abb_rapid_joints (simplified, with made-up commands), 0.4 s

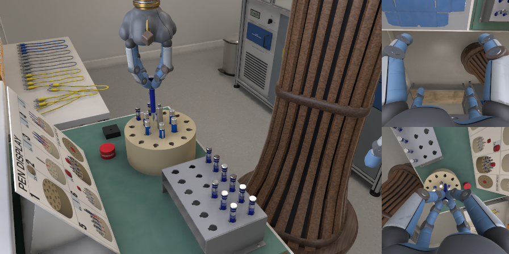R joints 64 92 -83 116 94 -95 151, 607 -327 1107, 1 1 -100, -16 -99 -1, 8, tips 0 -14 178, 13 0 178, 0 14 178, -15 0 178. L joints 53 101 -87 98 101 -91 148, 701 293 1148, 0 0 -100, 20 -98 0, 195, tips 0 110 179, 110 0 179, 0 -110 179, -110 0 179. Torso joints 353. Camera 1229 142 1482, -72 -41 -56, -50 87 1
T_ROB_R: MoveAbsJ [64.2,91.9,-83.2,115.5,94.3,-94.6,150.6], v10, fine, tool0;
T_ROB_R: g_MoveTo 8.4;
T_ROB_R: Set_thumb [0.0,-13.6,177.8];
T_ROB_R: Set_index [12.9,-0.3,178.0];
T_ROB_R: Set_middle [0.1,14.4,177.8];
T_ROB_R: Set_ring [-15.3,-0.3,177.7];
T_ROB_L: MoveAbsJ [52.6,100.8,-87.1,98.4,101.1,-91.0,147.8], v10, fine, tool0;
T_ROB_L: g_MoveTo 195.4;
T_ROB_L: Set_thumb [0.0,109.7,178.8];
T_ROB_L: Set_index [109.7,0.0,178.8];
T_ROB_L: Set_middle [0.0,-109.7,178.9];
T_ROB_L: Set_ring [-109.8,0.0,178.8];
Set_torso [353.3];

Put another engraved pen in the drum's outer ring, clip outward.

T_ROB_R: MoveAbsJ [75.6,89.8,-85.7,116.6,91.3,-93.8,149.4], v300, fine, tool0;
T_ROB_R: g_MoveTo 0.0;
T_ROB_R: Set_thumb [0.0,-8.6,174.8];
T_ROB_R: Set_index [4.9,0.8,174.0];
T_ROB_R: Set_middle [-0.2,4.6,172.9];
T_ROB_R: Set_ring [-6.4,-1.3,172.8];
T_ROB_L: MoveAbsJ [52.4,101.2,-86.7,98.0,101.5,-91.4,147.6], v10, fine, tool0;
Set_torso [346.5];
